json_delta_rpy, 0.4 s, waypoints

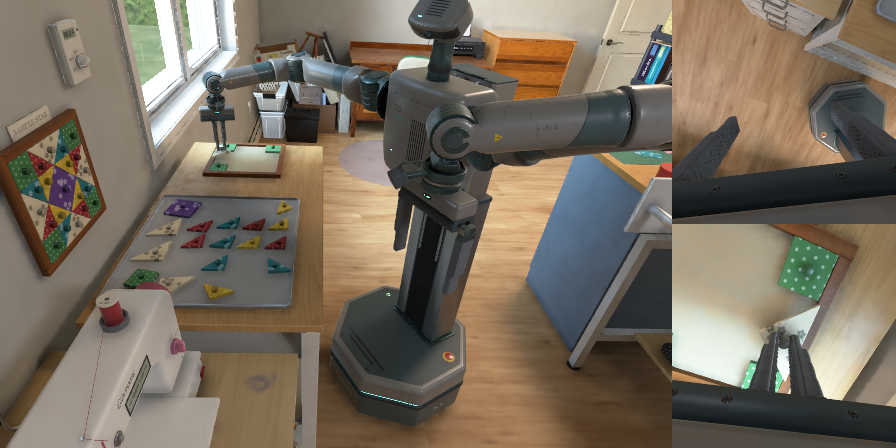R 477 -720 902, 0 0 -100, 96 -28 0, 14. L 440 434 1119, 0 0 -100, 0 -100 0, 128. Base. Camera 897 840 1594, -45 -70 -56, -86 51 5

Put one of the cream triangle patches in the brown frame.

{"right": {"position": {"x": 0.0, "y": 0.3, "z": -8.9}, "grip": 0.06}, "left": {"position": {"x": -0.1, "y": 0.0, "z": 0.0}, "rotation": {"roll": 0.0, "pitch": -0.1, "yaw": 0.0}}}
